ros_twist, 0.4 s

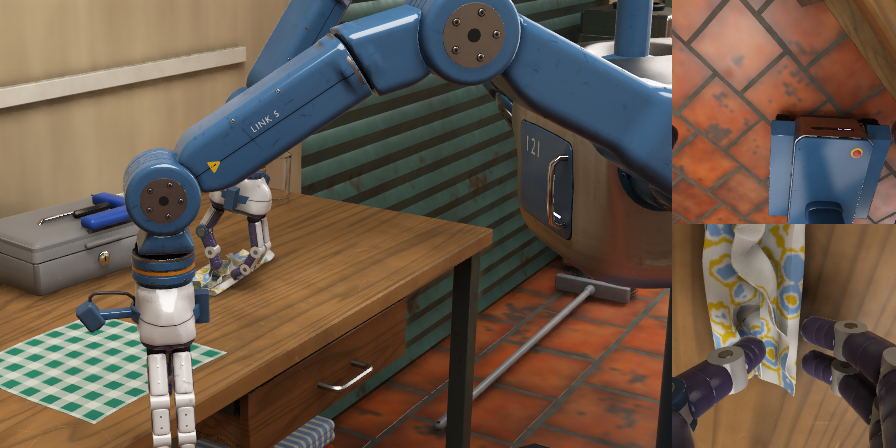R 530 -327 37, 17 -10 -98, -84 51 -19, 21, tips 0 -20 146, 12 18 147, -12 18 147. L 660 225 70, 0 0 -100, 0 -100 0, 126, tips 0 75 145, 12 -74 147, -12 -74 147. Camera 717 1200 567, -21 -93 -29, -98 22 1

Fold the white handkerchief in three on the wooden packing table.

right_twist: {linear: {x: -0.002, y: 0.001, z: -0.028}, angular: {x: 0.02, y: 0.05, z: -0.01}}
right_gripper: {position: 0.021}
right_thumb: {thumb_x: 0.000, thumb_y: 0.000, thumb_z: 0.000}
right_index: {index_x: 0.000, index_y: 0.000, index_z: 0.000}
right_middle: {middle_x: 0.000, middle_y: 0.000, middle_z: 0.000}
left_twist: {linear: {x: 0.000, y: 0.000, z: 0.000}, angular: {x: 0.00, y: 0.00, z: 0.00}}
left_gripper: {position: 0.126}
left_thumb: {thumb_x: 0.000, thumb_y: 0.000, thumb_z: 0.000}
left_index: {index_x: 0.000, index_y: 0.000, index_z: 0.000}
left_middle: {middle_x: 0.000, middle_y: 0.000, middle_z: 0.000}
